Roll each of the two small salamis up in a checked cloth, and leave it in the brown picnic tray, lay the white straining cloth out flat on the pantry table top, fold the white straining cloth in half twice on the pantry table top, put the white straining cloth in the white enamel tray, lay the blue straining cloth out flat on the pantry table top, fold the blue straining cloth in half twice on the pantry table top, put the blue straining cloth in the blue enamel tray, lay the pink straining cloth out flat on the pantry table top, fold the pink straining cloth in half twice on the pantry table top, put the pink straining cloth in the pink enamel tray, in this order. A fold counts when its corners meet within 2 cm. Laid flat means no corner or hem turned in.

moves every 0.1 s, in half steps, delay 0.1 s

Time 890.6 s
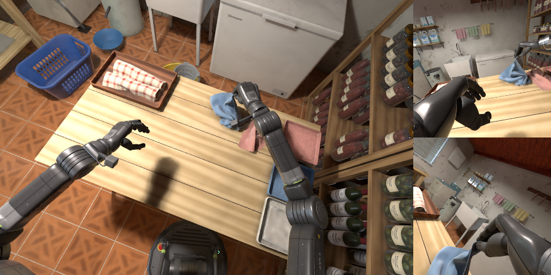C567 R545665369483582555476443579000t513540625i518551626m504548626r488547622l472549609e593657254 L460667318556581515486527405036t515478624i521428625m504427625r487427622l473425609e378646229

R481438491496504499500 L494496489489494476500
R483438489494504497500 L494498486489494476500
R485436486493504499500e495456512 L494498486491494478500
R488438481e499460510 L495498487491494478500
R489440476493502499500 L497496489493496478500
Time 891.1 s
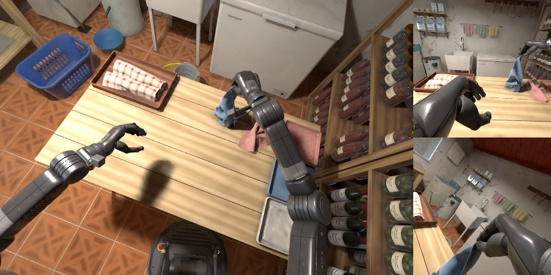C567 R541649367486585551478447582000t513540625i518551626m504548626r488547622l472549609e591648258 L458667315571570512497520402036t515478624i521428625m504427625r487427622l473425609e375645224

R492442473493502499500 L500498489495496479500
R492440471493502499500 L500498489495496482500
R493442469493504499500 L498498487495496482500
R493442469491504498500 L498498487495496482500
R492444471 L500500489494496480500
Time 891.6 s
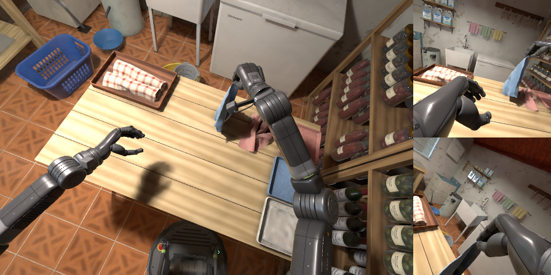C567 R538635360488588546480452586000t513540625i518551626m504549626r488547622l472549609e591640259 L458666312582556512504515401036t515478624i521428625m504427625r487427622l473425609e373644220

R490444469494502497500 L500498489495496482500
R492442468493502499500 L500498489495496482500
R493442466491504498500 L500498489496496480500
R494442468491504498500 L500500489495496479500
R493446466493502499500 L500498489495498482500
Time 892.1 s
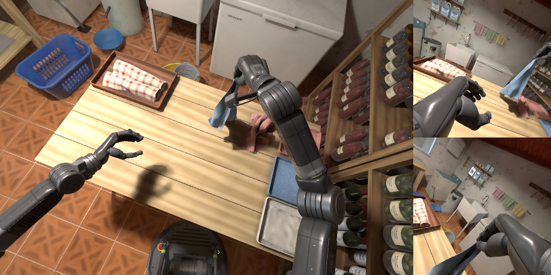C567 R536621353491591541481458589000t513540625i518551626m504549626r488547622l472549609e589630260 L457666310590542512509509401036t515478624i521428625m504427625r487427622l473425609e372643216

R493450463493502499500 L501498490495498482500
R494458459493502499500 L502498489498498482500
R494462454491502498500 L505498488498498482500
R497468448491502498500e505470494 L505498488499498483500e501514493
R495472444490502499500 L504498490501496484500e504532487
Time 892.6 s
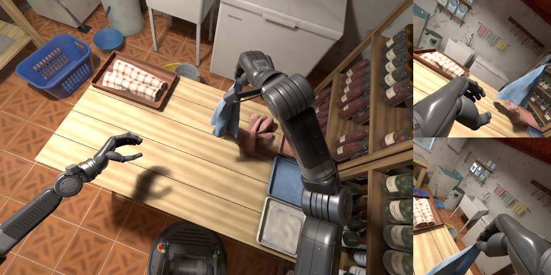C567 R533610342493594535482465592000t513541625i518551626m504549626r488547622l472549609e587622260 L457665308595527513512504401036t515478624i521428625m504427625r487427622l473425609e372646213

R495476441490502499500 L502498491501496484500
R493480439490502499500 L504500490499496483500
R495480438490502499500e511474491 L502496491502498483500
R496480439490502499500 L502498491501498484500
R496478439491500498500 L502498491501496484500
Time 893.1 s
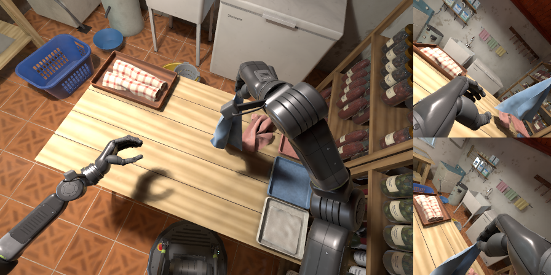C567 R532606329495596528484472595000t514541625i518551626m504549626r488547622l472549609e589617258 L458665306598515516516503401036t515478624i521428625m504427625r487427622l473425609e373656209

R493480439489500498500 L504498490501496484500
R495480441489502498500 L504498490502498483500
R496480439490502499500 L504498490502498483500
R499484450493500499500e505478491 L504500493499498486500
R500488465496500499500e507476490 L503498494500498492500
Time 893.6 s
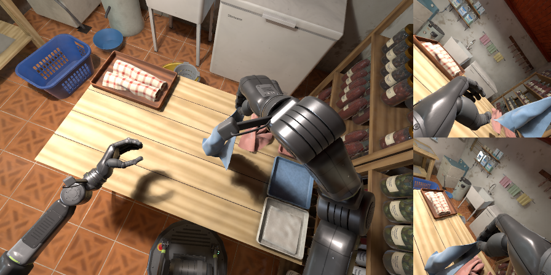C567 R530601312497598519485480597000t514541625i518551626m504549626r488547622l472549609e590611257 L458665304598499519519501402036t515478624i521428625m504427625r487427622l473425609e377668204

R501494482496500499500
hold
R501498499
hold
hold
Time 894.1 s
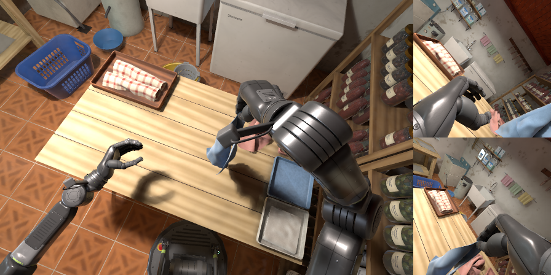C567 R530600309497598517484483597000t514541625i518551626m504549626r488547622l472549609e591608255 L458665304598496519519500402036t515478624i521428625m504427625r487427622l473425609e378671203

R504498498
hold
R504500498
R504500498
hold
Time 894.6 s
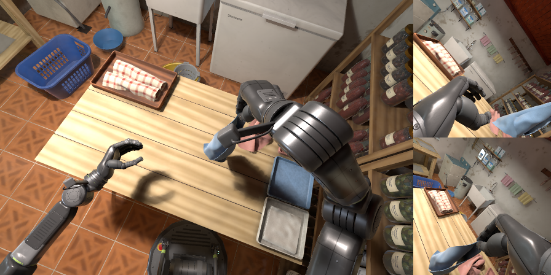C567 R530600309497598517484483597000t514541625i518551626m504549626r488547622l472549609e591608255 L458665304598496519519500402036t515478624i521428625m504427625r487427622l473425609e378671203

hold
hold
hold
hold
hold
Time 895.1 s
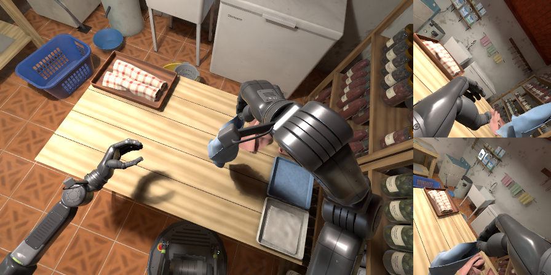C567 R530600309497598517484483597000t514541625i518551626m504549626r488547622l472549609e591608255 L458664304598496519519500402036t515478624i521428625m504427625r487427622l473425609e378671203

hold
hold
B494503493
B482510480
L501496493501500499500 B469518463
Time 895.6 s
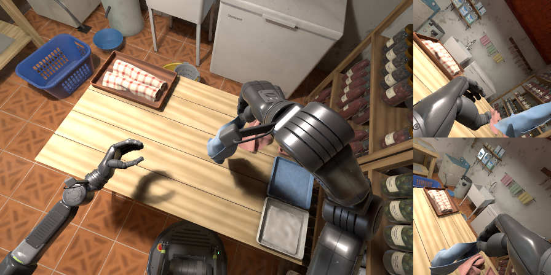C567 R531601309497599517486483598000t514541625i518551626m504549626r488547622l472549609e591608254 L459665304598497518518500402036t515478624i521428625m504427625r487427622l473425609e378671203

B458524451
B452527445
B451528444
B458524450
B466519460
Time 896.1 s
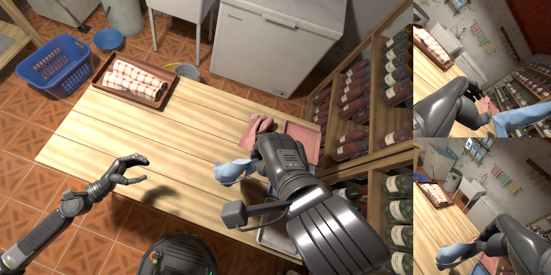C567 R536599278501598518504482598000t514541625i518551626m504549626r488547622l472549609e587608219 L464664287600496500500501400036t515478624i521428625m504427625r487427622l473425609e368672204

B480512475
hold
hold
hold
hold
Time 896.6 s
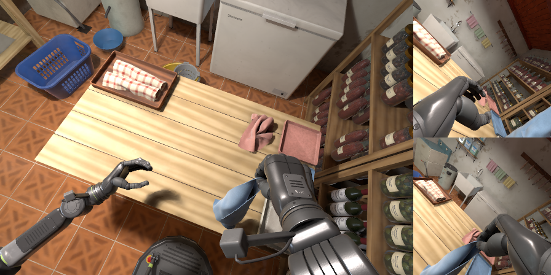C567 R538601272502599517510483598000t514541625i518551626m504549627r488547622l472549609e583609203 L467665285600496494494500400036t515478624i521428625m504427625r487427622l473425609e364671208

hold
hold
hold
L503498500
hold
